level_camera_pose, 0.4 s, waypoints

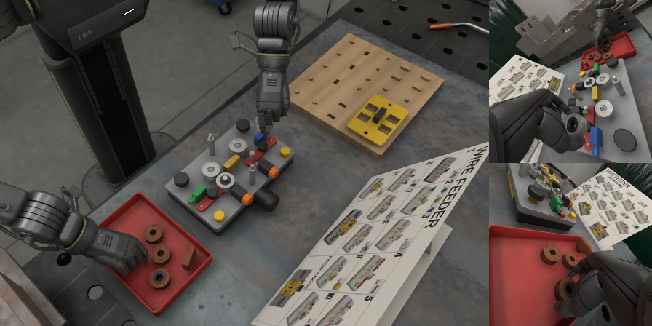R -228 756 306, 0 100 0, 99 0 -10, 29, tips 13 11 105, 13 68 105, 5 36 62, -8 34 55, -18 33 50. L 39 646 560, 0 100 1, 5 -1 100, 21, tips 13 -15 104, 13 -61 105, 5 -38 53, -9 -35 47, -18 -35 43. Base. Camera 778, 0 82 58, 100 0 0
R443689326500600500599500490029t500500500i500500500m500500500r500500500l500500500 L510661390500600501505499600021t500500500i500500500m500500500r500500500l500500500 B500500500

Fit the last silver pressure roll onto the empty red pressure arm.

R443689327500600500599500490030m500500499 L503662379500600500505500600006t501481496i502518495l501501501
